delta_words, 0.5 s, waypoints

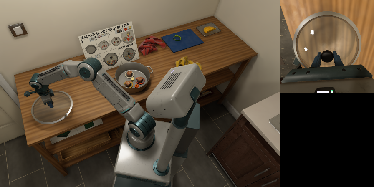R -535 1113 708, 0 100 -1, -44 1 90, 37. Base. Camera 1207, 3 81 58, 100 -3 0

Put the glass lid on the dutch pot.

R right 69 up 62 away 28 ccw 1 close 10 B500500500
